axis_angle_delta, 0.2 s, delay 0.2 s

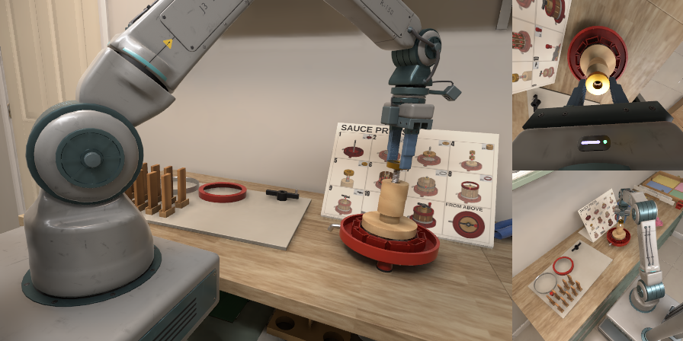R 517 -363 216, 0 0 -100, -87 -49 0, 43. Base. Camera -193 -337 344, 89 38 -24, 41 -91 4

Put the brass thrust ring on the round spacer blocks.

position: 0.0 0.0 -1.0; gripper: 3.3
base: 0.0 0.0 0.0
